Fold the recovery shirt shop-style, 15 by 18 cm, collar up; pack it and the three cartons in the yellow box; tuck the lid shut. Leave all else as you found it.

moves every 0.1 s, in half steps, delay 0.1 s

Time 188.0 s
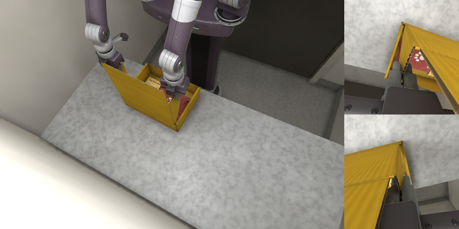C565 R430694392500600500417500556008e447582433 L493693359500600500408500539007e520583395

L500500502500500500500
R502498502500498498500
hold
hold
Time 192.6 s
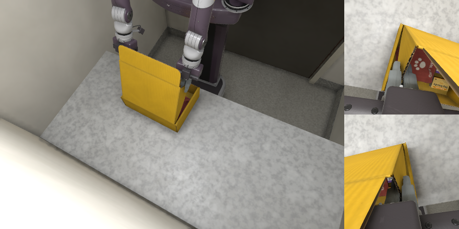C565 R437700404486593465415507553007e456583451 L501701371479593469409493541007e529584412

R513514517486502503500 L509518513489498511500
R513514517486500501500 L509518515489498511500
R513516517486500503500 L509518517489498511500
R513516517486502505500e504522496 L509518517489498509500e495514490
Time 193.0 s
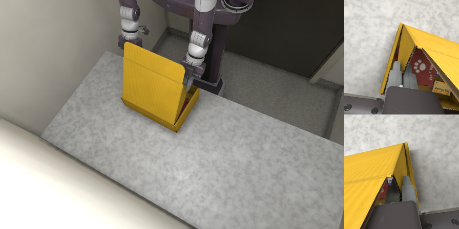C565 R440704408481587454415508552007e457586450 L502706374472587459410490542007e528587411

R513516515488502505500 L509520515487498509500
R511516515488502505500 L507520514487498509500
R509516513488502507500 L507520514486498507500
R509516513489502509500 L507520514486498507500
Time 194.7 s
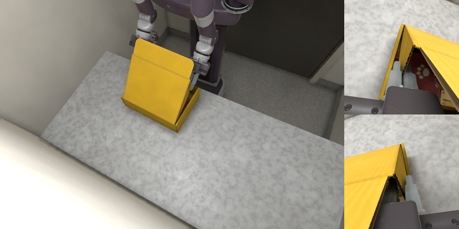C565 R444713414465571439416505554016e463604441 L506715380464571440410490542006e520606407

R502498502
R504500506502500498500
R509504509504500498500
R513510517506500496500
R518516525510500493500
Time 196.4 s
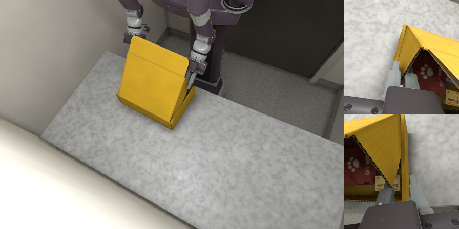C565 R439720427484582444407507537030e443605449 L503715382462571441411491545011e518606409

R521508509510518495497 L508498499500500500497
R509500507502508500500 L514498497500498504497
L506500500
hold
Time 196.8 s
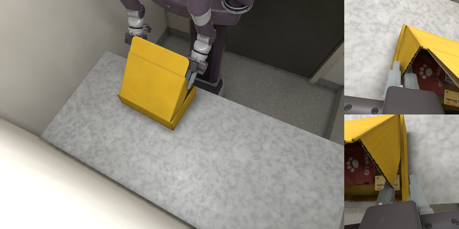C565 R441721428483583448409507541029e444605448 L503715382462571440411491545008e518606409

L502500500502498502507
hold
hold
hold
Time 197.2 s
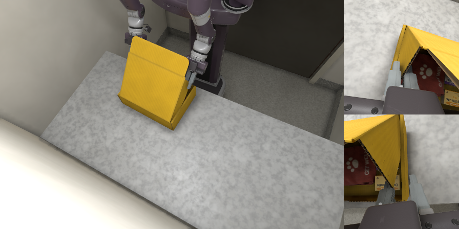C565 R441721428483583448409507541029e444605448 L503715382463571440411491545008e518606409

hold
R502498504502500500503
R505498508504500498500
R511496513508500495497
R515496517512500495500
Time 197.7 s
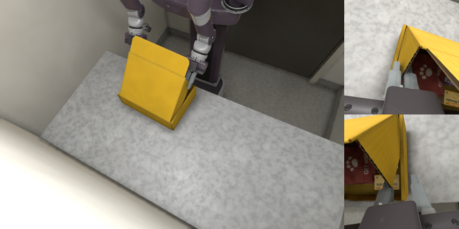C565 R441721428483584449409507541033e444604448 L503715382463571440411491545008e518606409

R516496521512500495500
R516496521512500495500
R518496521512498495500
R517494517512498495500
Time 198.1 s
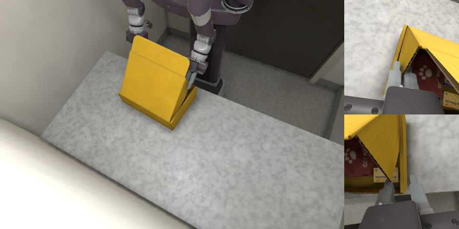C565 R444721432487589457409507542030e446601448 L503715382463571440411491545007e518606409

R513496513510500495500
R509498507506500498500 L502500502500500500507
hold
hold
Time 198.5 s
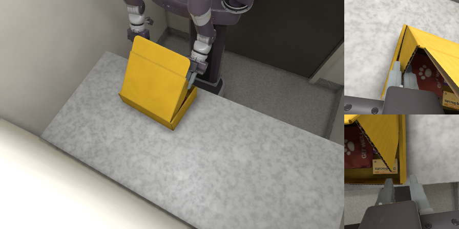C565 R446720435490592463409507541030e448598449 L503715382463571440411491545007e518606409

R502498502
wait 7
R498498502
R496494504502500500500
R495490508
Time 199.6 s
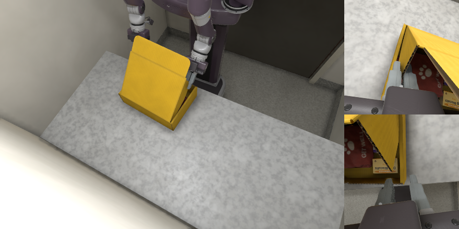C565 R446720435490592463409507541030e448598449 L503715382463571440411491545007e518606409

R491488513502500498500
R485488513
R475490512498498500500
R463492515496496502500
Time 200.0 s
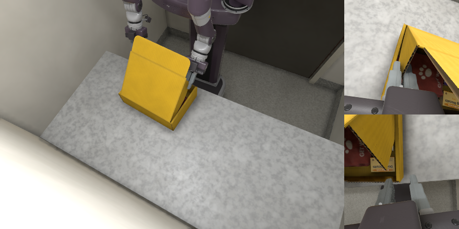C565 R444718437491593464409507541030e445595452 L503715382463571440411491545007e518606409

R451492520496496502500
R447492520494496502500
R449494516492496503500
R460492505488490505500
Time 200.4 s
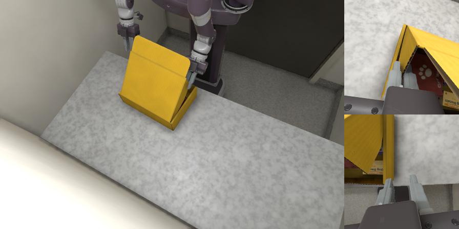C565 R434716441491591460408508538030e435595461 L503715382463571440411491545007e518606409

R473488492484484505504 L502498500
R479486481480480505500
R482486477478478508500
R482486475478478508500
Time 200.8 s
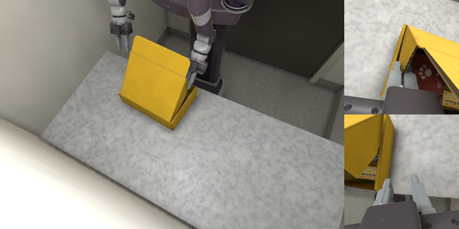C565 R427715440493587451405508528034e428596468 L503715382463571441411491545007e518606409

R484484475478478506500
R486484479478478506500
R491484481478478506503
R495484482478478506500
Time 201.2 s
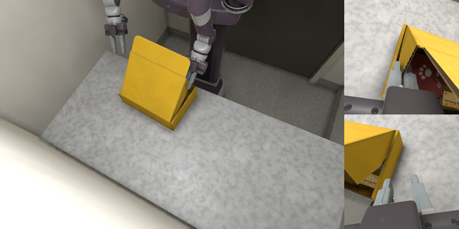C565 R422712434500577436401506508034e422598472 L503715382463571441411491545007e518606409

R499484486478478506500
R499482488476478506497
R501482488476478506500
R503482490478478506500
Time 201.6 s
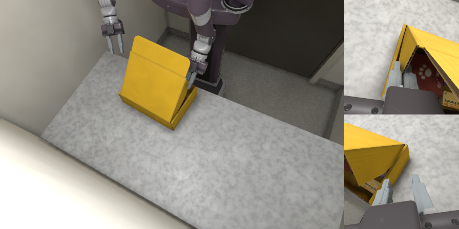C565 R421708430509565424401502490034e417602476 L503715382463571441411491545007e518606409

R503480490478478506503
R505480492478478506500
R503480492478478506500
R503480492478476506500
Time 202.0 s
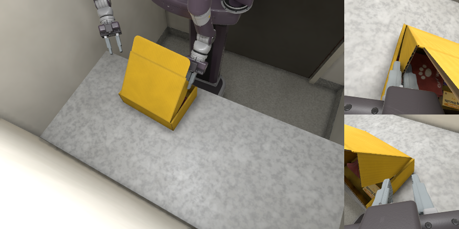C565 R421704428520553417404495473037e414605478 L503715382463571441411491545007e518606409

R506480494478476506500
R506480496478478506500
R508480495476478506503
R508480495476478506500
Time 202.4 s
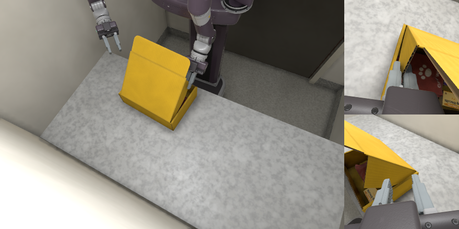C565 R422700426533540415410485458037e411609479 L503715382463571441411491545007e518606409

R508480497478478506500
R510480499478478506500
R514480501478478506500
R518480503478478506500
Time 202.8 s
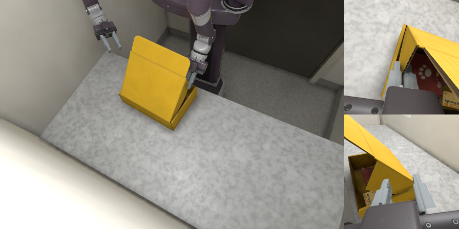C565 R423696426546527416419473447040e408613479 L503715382463571441411491545007e518606409

R520480505478478506500
R523480506478478506500
R527482508478476506500
R531482512478476506500
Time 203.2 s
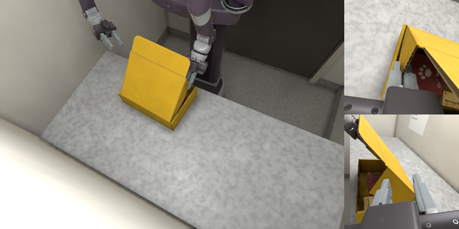C565 R427692426559517421431460440040e407616477 L503715382463571441411491545007e518606409

R531480514478478506500
R533480514478478506500
R533482514478480506500
R531484512482482505500
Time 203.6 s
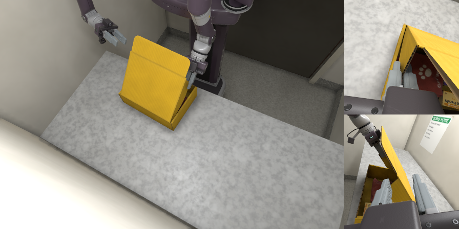C565 R433689429572507431444447436040e407618475 L503715382463571441411491545007e518606409

R529486512484484503500
R527488512486486503500
R523490510490488503500
R517490509492490503500
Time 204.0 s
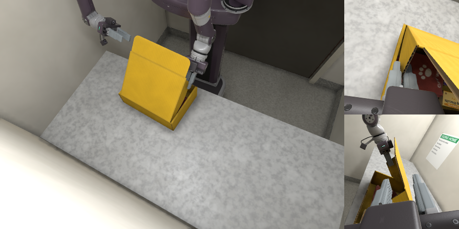C565 R439686432579502439453438437040e408618473 L503715382463571441411491545007e518606409

R515492507492492503500
R510494505494494500500
R508496501498496500500
hold
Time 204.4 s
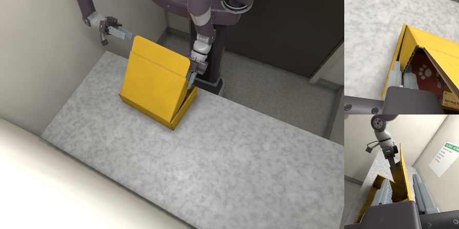C565 R441684433583500444458434438040e409618472 L503715382463571441411491545007e518606409

R504498502
hold
hold
R510498495498500500497
R517496491498500500494
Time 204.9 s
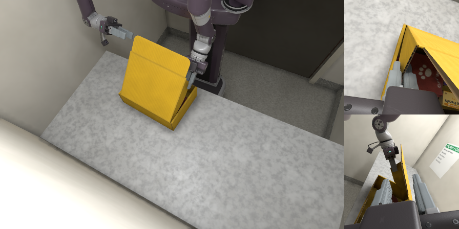C565 R442684433583500445459434438040e409618472 L503715382463571441411491545007e518606409

R525496486500500500494
R529494482500500502494
R533494480500500502494
R533494480500500500494
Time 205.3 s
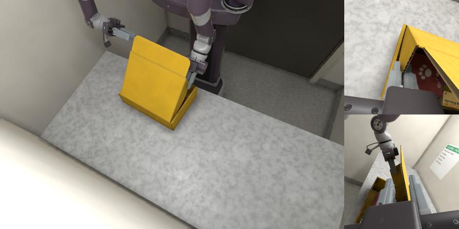C565 R446684430584500445459433438028e411617468 L503715382463571441411491545007e518606409

R527496484500500500493
R519496489
hold
R504498500
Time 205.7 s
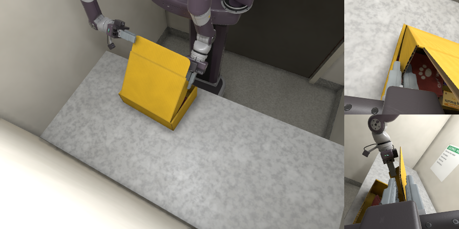C565 R451683426584500445459433438018e414616464 L503715382463571441411491545007e518606409

hold
hold
R502500500498498500494
hold
R502500500500500500496
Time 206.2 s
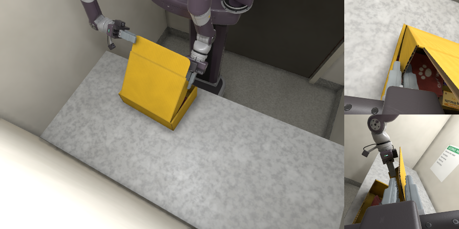C565 R452683426584499446459433438012e414616464 L503715382463571441411491545007e518606409

hold
R502500502500500502497
hold
R502498500
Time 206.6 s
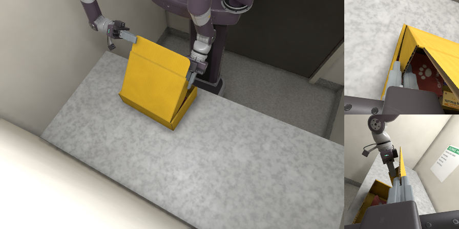C565 R451684426584499446460433438002e414617464 L503715382463571441411491545007e518606409

hold
hold
R502498502500502500504
hold
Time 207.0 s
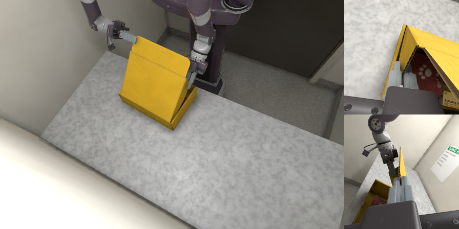C565 R451683425584499446460433438002e414617464 L503715382463571441411491545007e518606409

hold
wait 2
L502500502500500502514
L502500502500500502513
hold
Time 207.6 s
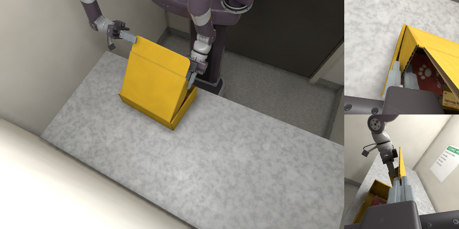C565 R451683426584499445459433438002e414617464 L503715382463571441411491545021e518606409

hold
L502500502502500500500
L504502506504500498500
L509508511506500496500
L513514517510500493500
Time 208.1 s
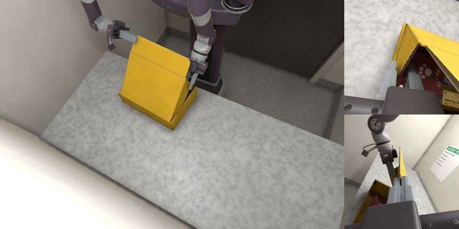C565 R451683426584499445459433438002e414617464 L503716382463572442411491545020e518606409

L520520523515500491500
L526520526519500489500
L528516532521500486500
L527510536523500486500
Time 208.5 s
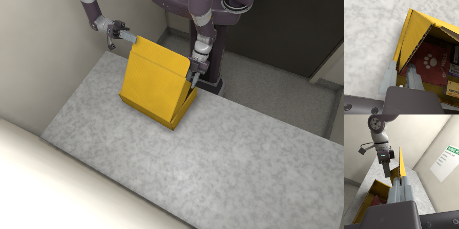C565 R451683426584499445459433439002e414617464 L507720387468580450411492544020e519605408

L527504538523500486500
L529500544523500484500
L529494538521500486503
L526492524517500489500
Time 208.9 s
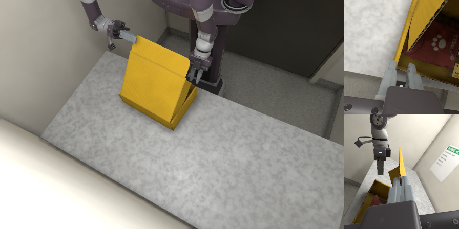C565 R451683426584499445459433439002e414617464 L512721394476590462410494543020e520600409

L530490504513500491497
L545486485510500493500
L554484474506500496497
L556482470
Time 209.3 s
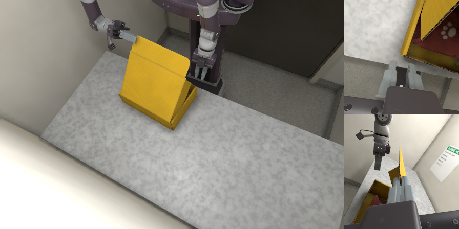C565 R451683426584499445459433439002e414617464 L520719397484595474410496543020e527595408

L552478468502500498497
L546476467
L536474467502500498497
L528474470
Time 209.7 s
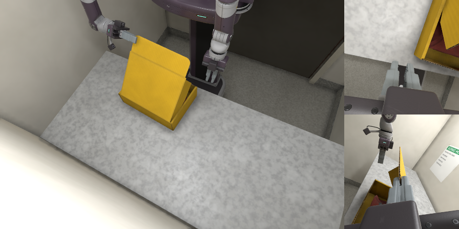C565 R451683426584499445459433439002e414617464 L531715389485596476410496543014e540590404

L520478474500500498497
L511486485
L505492492
hold
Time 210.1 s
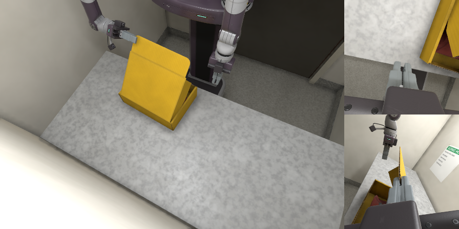C565 R451683426584499445459433439002e414617464 L535710384486596477410497543006e546586405

hold
hold
R504500502500500502500 L502498502500500500504
R504502504498500502500 L502498502500500500504
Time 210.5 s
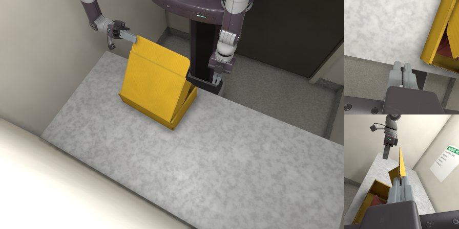C565 R451683426584499445459432439002e414617464 L535710384486596477410497543006e546586405

R506504506494500504500
R507506508490500507500 L502500502500500500497
R507508508487500509500
R507510510485500511500
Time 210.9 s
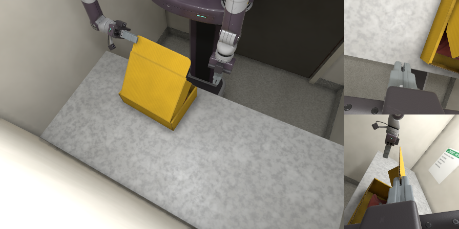C565 R452685427584499445462428443002e414617465 L536710384486596477410497543004e546586405

R509512511481500513500
R509514511477500516500
R509514511475500518500
R509516511473500518500
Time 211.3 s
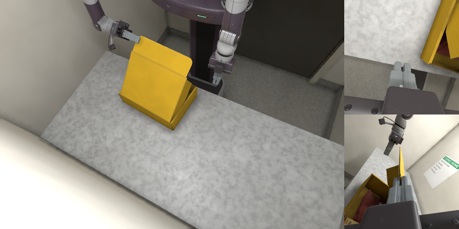C565 R454688429584499445470416455002e413620465 L536710384486596477410497543004e546586405

R507518512473500518500
R507518512473500518500
R509520509473500518500
R509520509473500518500 L500498502
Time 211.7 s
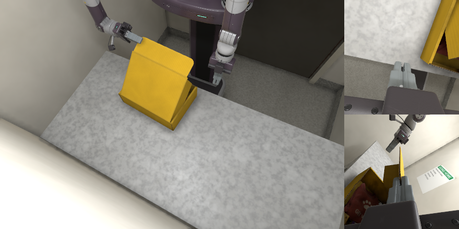C565 R455692431584499445481406472002e412624466 L536710384486596477410497543004e546586405

R509518509473500520500
R507518508471500520500
R507520508471500518500
R507520508473500518500
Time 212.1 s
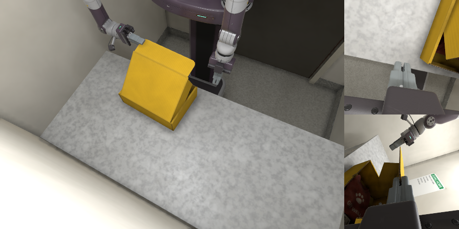C565 R456696433584499446494401491002e412628467 L535710384486596477410497543004e546586406

R504520506473500518500
R504520504473502518500
R504518504473502518500
R502518504473500518500
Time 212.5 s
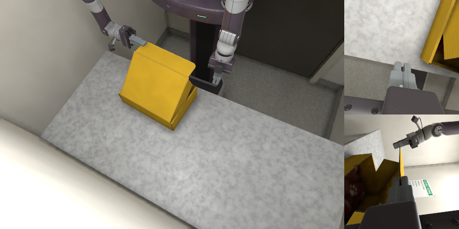C565 R457701434584499446506401511002e411633467 L535710384486596477410497543004e546586406

R502520502473500520500
R502520502473500518500
R502520500473500518500
R500520498473500518500
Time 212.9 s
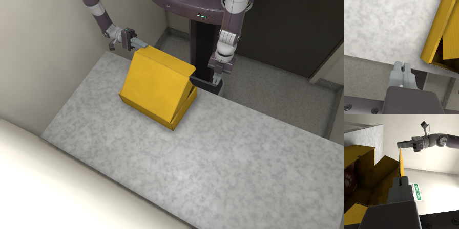C565 R457706434584499446519406530002e411637468 L535710384486596477410497543004e546586406

R500520498473500518500
R500518498473502518500
R500516498473502518500
R500516496473500518500
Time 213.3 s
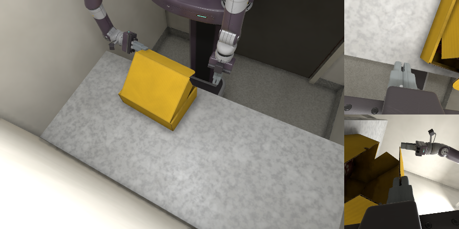C565 R457710433584500446529416545002e412642467 L535710384486596477410497543004e546586406

R498516496473500518500
R498516498475500518500
R498512498477500516500
R498510498481500511500
